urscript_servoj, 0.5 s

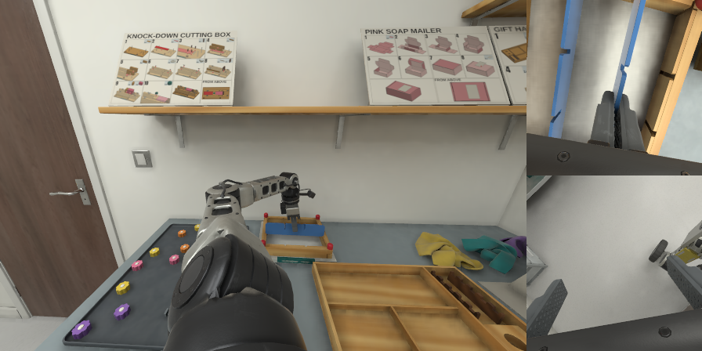R joints 145 53 -123 120 -51 115 -169, 272 -289 326, -32 -34 -88, -73 68 0, 110. L joints -45 78 47 65 -91 81 -48, 293 681 96, 16 -4 -99, -24 -97 0, 3. Torso joints 466. Base. Head 80 18. Camera 56 92 523, 17 94 -31, 98 -17 0
servoj([2.5339, 0.9313, -2.1433, 2.0983, -0.8978, 2.0134, -2.9471]) # right
rq_move(0) # right
servoj([-0.7878, 1.3690, 0.8138, 1.1394, -1.5811, 1.4093, -0.8331]) # left
rq_move(247) # left
set_torso([0.466])
set_base([0.000, 0.000, 0.0000])
set_head([1.3955, 0.3124])

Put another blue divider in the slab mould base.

servoj([-0.7868, 1.3707, 0.7837, 1.1340, -1.5675, 1.3836, -0.8377]) # left
rq_move(254) # left
set_base([0.000, 0.000, -0.0002])
set_head([1.3941, 0.3124])
